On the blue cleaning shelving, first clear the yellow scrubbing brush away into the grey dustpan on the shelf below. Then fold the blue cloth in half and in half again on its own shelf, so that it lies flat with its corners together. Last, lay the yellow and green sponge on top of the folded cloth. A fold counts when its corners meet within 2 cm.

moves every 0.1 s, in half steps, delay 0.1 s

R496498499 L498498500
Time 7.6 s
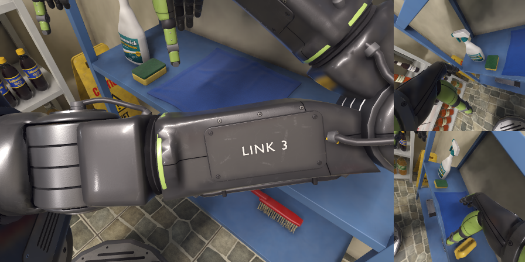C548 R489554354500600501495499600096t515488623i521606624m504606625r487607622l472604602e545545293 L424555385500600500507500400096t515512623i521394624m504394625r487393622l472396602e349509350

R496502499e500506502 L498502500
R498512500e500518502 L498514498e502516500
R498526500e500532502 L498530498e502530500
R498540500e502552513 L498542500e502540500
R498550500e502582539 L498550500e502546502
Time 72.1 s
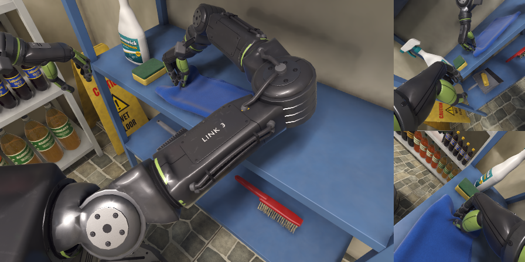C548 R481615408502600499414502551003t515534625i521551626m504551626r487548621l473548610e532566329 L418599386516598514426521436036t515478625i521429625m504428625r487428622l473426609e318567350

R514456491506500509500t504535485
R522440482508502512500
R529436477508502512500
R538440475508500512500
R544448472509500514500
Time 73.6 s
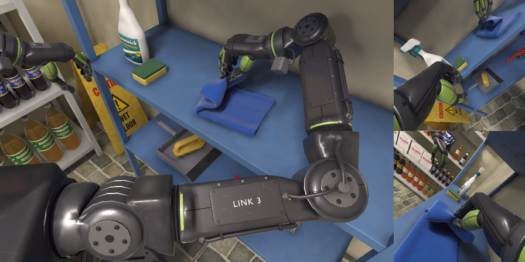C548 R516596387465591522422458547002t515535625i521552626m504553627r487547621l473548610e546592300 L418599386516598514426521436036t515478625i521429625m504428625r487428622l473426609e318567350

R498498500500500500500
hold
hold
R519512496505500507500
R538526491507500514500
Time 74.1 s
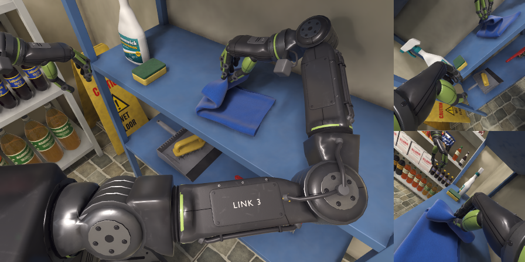C548 R517598386462590523423456546002t515535625i521552626m504553627r487547621l473548610e546594299 L418599386516598514426521436036t515478625i521429625m504428625r487428622l473426609e318567350

R545534489509500516500
R541534488511500516500
R531534488509500514500
R522534490507500514500
R516534491507500514500e498518487
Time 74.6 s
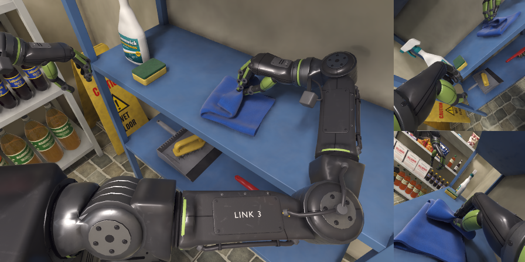C548 R527607384450581531431441542002t515536625i521552626m504553627r487547621l473548610e546601294 L418599386516598514426521436036t515478625i521429625m504428625r487428622l473426609e318567350

R512532492508500512500e498514487
R505518495e498508489
R500506498e499502496
Re500498500
R498498500
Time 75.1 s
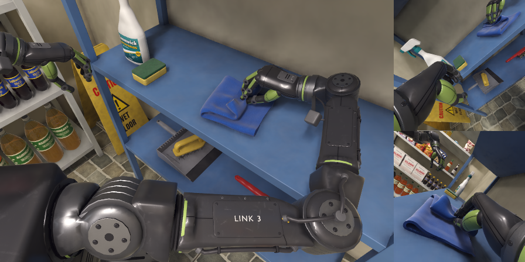C548 R529612383445577533434436540002t515536625i521552626m504553627r487547621l473548610e545603293 L418599386516598514426521436036t515478625i521429625m504428625r487428622l473426609e318567350

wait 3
Rt504531486i498481492m501489494l499501500
Rt502518493i500493497m500498497r499508501l498507501
Rt501498498i500510500m500514500r499520502l498519501
Rt500487500i499518501m500516499r499522500l500521500
Rt500484500i499520499m500514499r501514500l501519499
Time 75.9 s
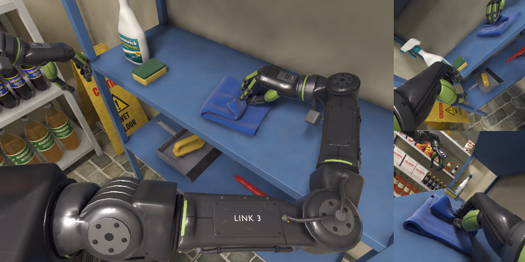C548 R529612383446577533434436540008t515535624i522556627m504559626r486560623l471560611e545603293 L418599386516598514426521436036t515478625i521429625m504428625r487428622l473426609e318567350

Ri499516498m500510499r501508499l502508499
Rt500495500i499506498m500505499r501504500l501505499
Ri500501500m500502500
hold
Ri500499500
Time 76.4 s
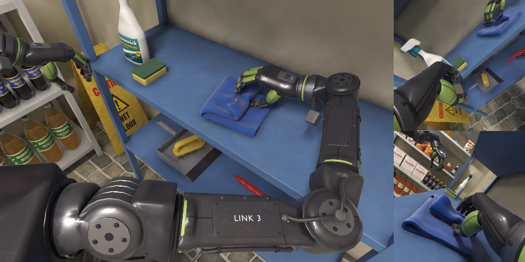C548 R529612383446577533434436540036t515522624i521573625m504572625r487572622l472574609e545603293 L418599386516598514426521436036t515478625i521429625m504428625r487428622l473426609e318567350

Ri500499500
Rt499499500
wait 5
Rt500499500
hold
hold
R511486494495500493500
R525472489491500484500
R521460496488500479500
R511454508484500476500t500501500
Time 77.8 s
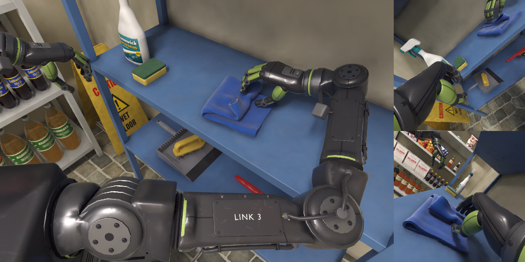C548 R533607382453584529429445543036t515521624i521572626m504572626r487572622l472574609e546600295 L418599386516598514426521436036t515478625i521429625m504428625r487428622l473426609e318567350

R501452516485500473500
R494454521485500473500
R494460519486500477500
R495470513491500484500
R496484507495500493500
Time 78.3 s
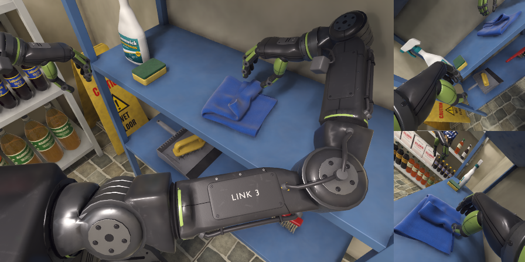C548 R534597386472595517419467549035t515522624i521572626m504572626r487572622l472574609e545586304 L418599387516598514426521436036t515478625i521429625m504428625r487428622l473426609e318567350

R498494502498500498500
hold
hold
R504504519500508500500
R512512541500516498500
R516516552500522498500
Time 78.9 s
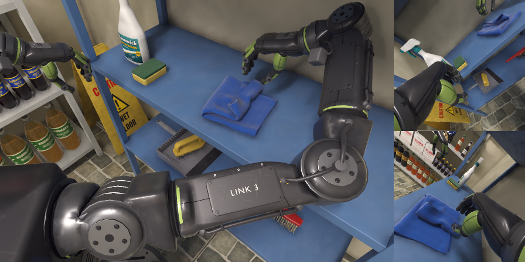C548 R535598389474595517421469553035t515522624i521572626m504572626r487572622l472574609e544584306 L418599386516598514426521436036t515478625i521429625m504428625r487428622l473426609e318567350

R518518555500522500500
R518518555500522500500
R516522552500524498500
R511526537502520498500
R506532520502516498500
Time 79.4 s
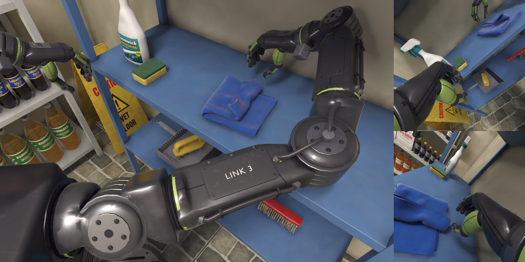C548 R540604404479595522434469568035t515522624i521572626m504572626r487572622l472574609e543580311 L418599387516598514426521436036t515478625i521429625m504428625r487428622l473426609e318567350

R501534506500514500500
R496530499500512500500
R496516499
hold
hold
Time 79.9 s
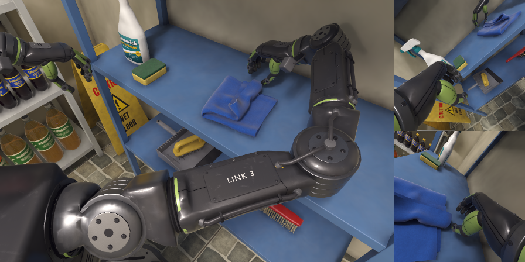C548 R540611406481595524440469574035t515522624i521572626m504572626r487572622l472574609e544584308 L418599386516598514426521436036t515478625i521429625m504428625r487428622l473426609e318567350

R498498498
hold
R495496493
R492496488
R491496486
R493498486
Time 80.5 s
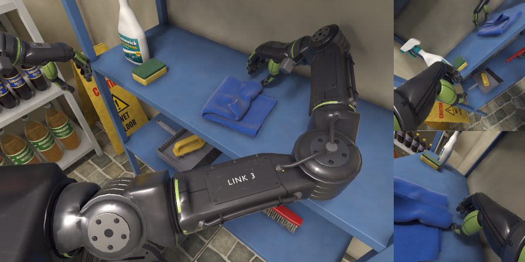C548 R540611405481595524440469574035t515522624i521572626m504572626r487572622l472574609e544585307 L418599387516598514426521436036t515478625i521429625m504428625r487428622l473426609e318567350

R493498486
R491498486
R491496486
R493496486
hold
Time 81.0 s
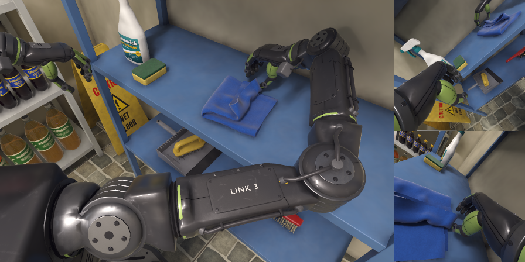C548 R538611402481595524440469574035t515522624i521572626m504572626r487572622l472574609e545588303 L418599387516598514426521436036t515478625i521429625m504428625r487428622l473426609e318567350

hold
hold
hold
hold
R503478507
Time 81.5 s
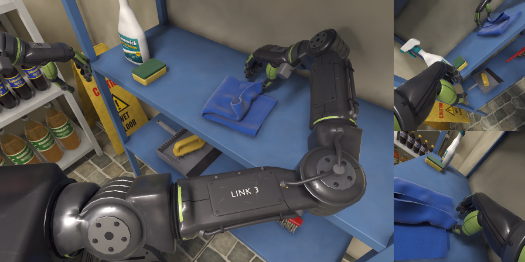C548 R538611401481595524440469574035t515522624i521572626m504572626r487572622l472574609e545589303 L418599386516598514426521436036t515478625i521429625m504428625r487428622l473426609e318567350

R506458511498498498500
R498440502495492493500
R489436485492488490500
R475450464488484489500
R464470446488482487500
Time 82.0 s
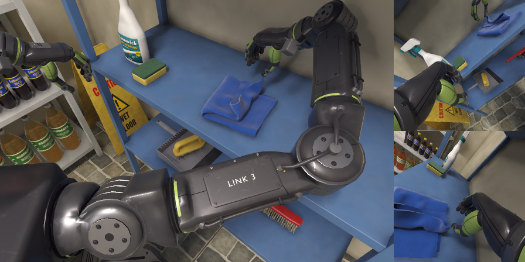C548 R537599400484597518434476571035t515522624i521572626m504572626r487572622l472574609e544582307 L418599387516598514426521436036t515478625i521429625m504428625r487428622l473426609e318567350

R460486437489482485500
R458496434489482485500
R456498436486482487500
R457498438488482487500
R464498446490484490500
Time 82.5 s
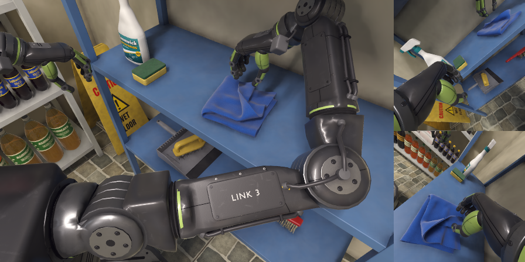C548 R525597381496600505420494559035t515522624i521572626m504572626r487572622l472574609e545587302 L418599386516598514426521436036t515478625i521429625m504428625r487428622l473426609e318567350

R472498458491488492500
R482498476495494495500
hold
hold
hold
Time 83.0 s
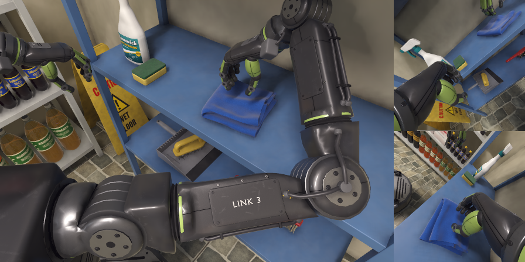C548 R522597375500600501417500555035t515522624i521572626m504572626r487572622l472574609e546589301 L418599386516598514426521436036t515478625i521429625m504428625r487428622l473426609e318567350

hold
L498494500
R498500500e500496498 L498488500e502488500
Re501492494 L498480500e502478500
Re502490492 L498474498e502472500
Re502488490 L498470500e502470500
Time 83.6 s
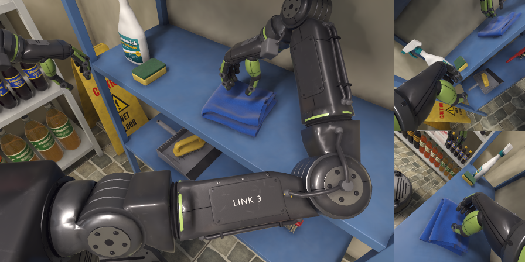C548 R522597375500600500417500555035t515522624i521572626m504572626r487572622l472574609e546587300 L418596387516598514426521436036t515478625i521429625m504428625r487428622l473426609e318563350

Re502484490 L498464500e502466500
R498498498e500484490 L498460500e502462500
Re500484490 L498460498e502462502
Re500480490 L498460498e502460502
R496498499e500480490 L498464500e502464500
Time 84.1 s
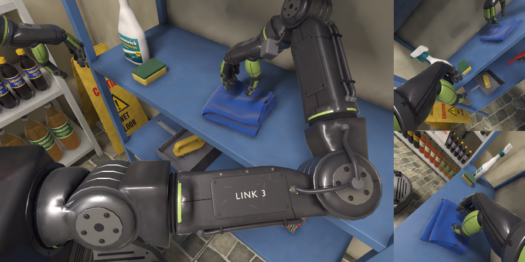C548 R522597375500600500417500555035t515522624i521572626m504572626r487572622l472574609e546582297 L418586386516598514426521436036t515478625i521429625m504428625r487428622l473426609e318553350

Re500484492 L498470500e502470500
R498496498e499488494 L498476500e502476500
Re499490496 L498480500e502480502
hold
L498494498
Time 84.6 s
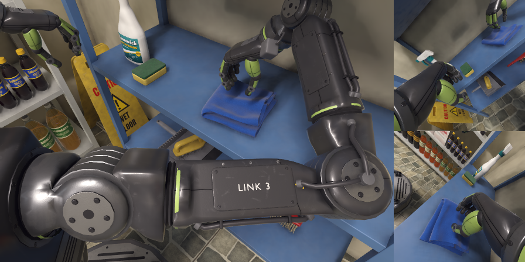C548 R522597375500600500417500555035t515522624i521572626m504572626r487572622l472574609e546579296 L418579387516598514426521436036t515478625i521429625m504428625r487428622l473426609e318548350

hold
L498496498
hold
hold
R511500488506496509500t500504500i500494500m500494500r500494500l500495500
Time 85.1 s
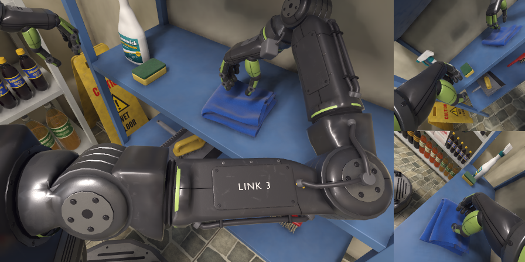C548 R522597375500600500417500555035t515522624i521572626m504572626r487572622l472574609e546579296 L418579386516598514426521436036t515478625i521429625m504428625r487428622l473426609e318547350

R523502476510494520500
R531504469513492525500t500504500i500494500l500495500
R533506468515492527500t500501500i500499500m500499500l500497500
R535506466515492527500t500505499i500497499m500498499
R533506468515492527500t500502500i500499500m500499500
